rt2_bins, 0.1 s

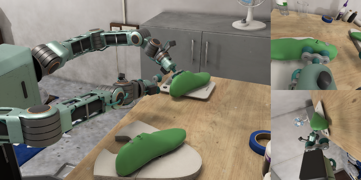R 525 364 111, 29 93 -21, -6 -20 -98, 40. L 561 522 79, 81 -33 -49, -37 -93 0, 40. Camera 944 -610 637, -42 78 -46, 89 45 -4

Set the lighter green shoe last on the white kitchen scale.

0 128 128 128 128 128 128 0 122 125 138 128 128 128 0
